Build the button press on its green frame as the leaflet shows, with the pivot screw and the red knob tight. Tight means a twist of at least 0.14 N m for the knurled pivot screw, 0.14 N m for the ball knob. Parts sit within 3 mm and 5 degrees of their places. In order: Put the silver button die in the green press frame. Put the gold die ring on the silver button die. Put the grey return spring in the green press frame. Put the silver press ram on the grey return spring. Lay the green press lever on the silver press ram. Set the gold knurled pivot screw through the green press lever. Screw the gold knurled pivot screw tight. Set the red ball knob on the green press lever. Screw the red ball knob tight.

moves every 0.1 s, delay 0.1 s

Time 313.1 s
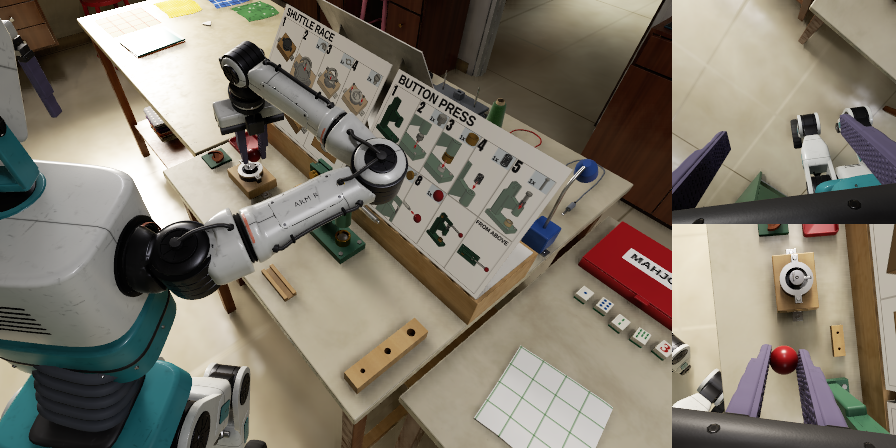C549 R452657438487596525591501541030e514613373 L339625436500600500599500487128e282566388

R529484475507498503500
R529487475507498503500
R529490475507498503500
R529494474508497504500
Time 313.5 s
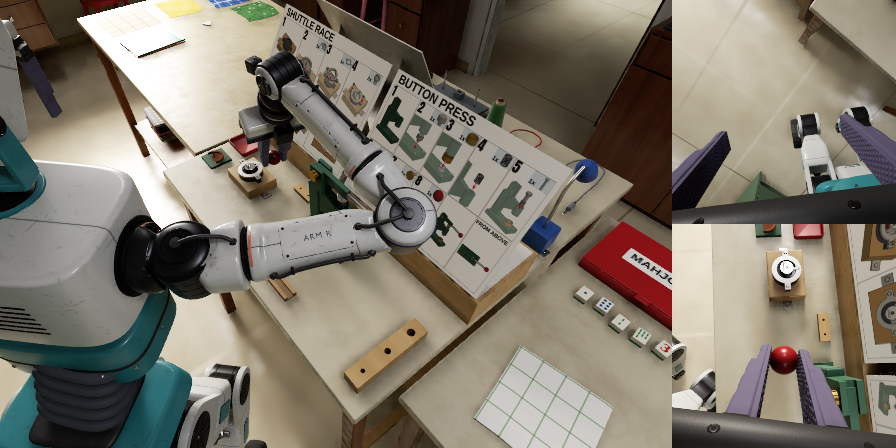C549 R465650427481592536590501544030e521617349 L339625436500600500599500487128e282566388

R529497474510497504500
R529498472511497505500
R530498471512497506500e478522430
R530498470512497506500
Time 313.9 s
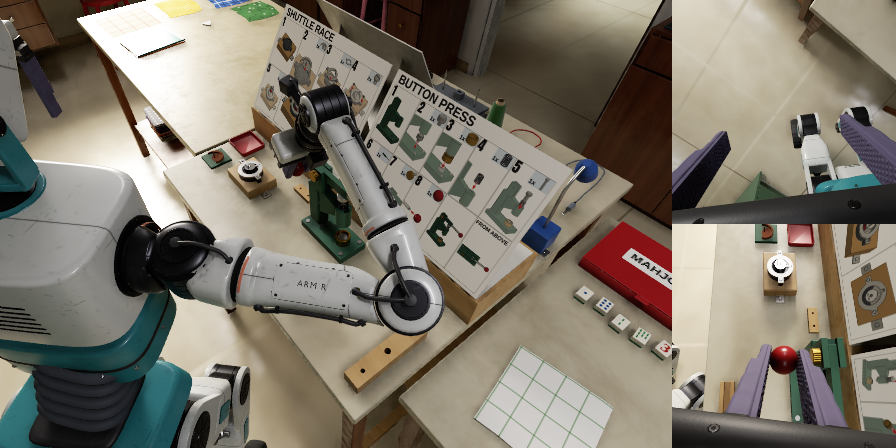C549 R478648415473584548588500548030e519623319 L339625436500600500599500487128e282566388

R531499469512497505500
R531499470512496505500
R531499471513496505500e470529469
R530499472513496505500
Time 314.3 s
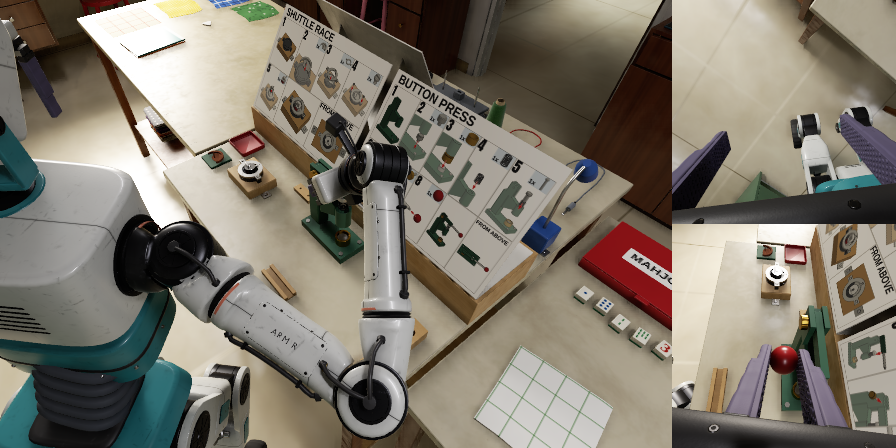C549 R492647402464570561585498552030e506635295 L339625436500600500599500487128e282566388

R529498474513497506500
R528498478512497506500
R526499481512496505500
R525501483513496505500
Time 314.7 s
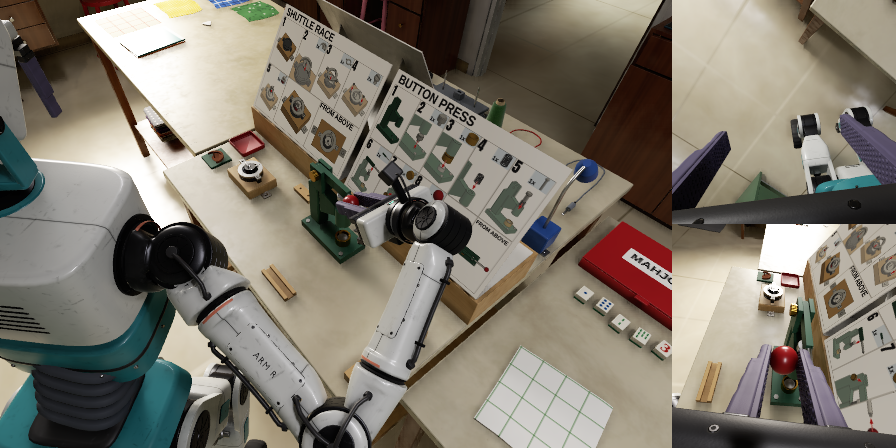C549 R505646390454552572583495556030e496646288 L339625436500600500599500487128e282566388

R524504485514497506500
R523509487514497506500
R523513489513496506500
R524516490513496506500
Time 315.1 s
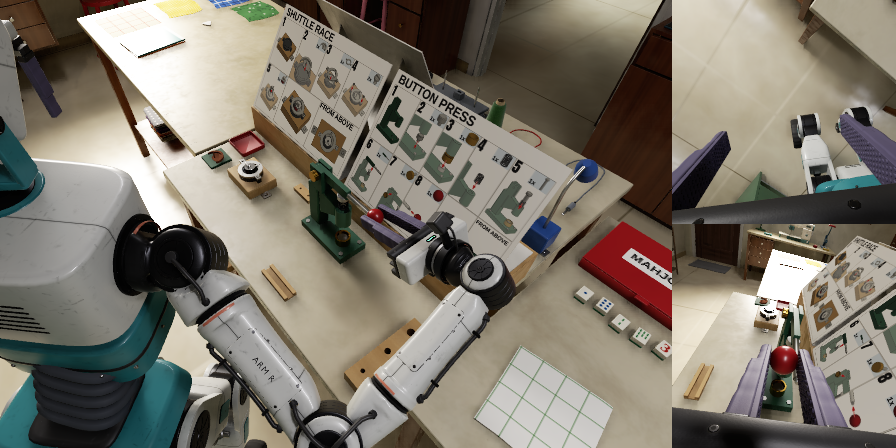C549 R516648384446532578580490559030e494653289 L339625436500600500599500487128e282566388

R523518491513497506500
R520519493512497505500
R517518496511497504500
R514514498508498504500
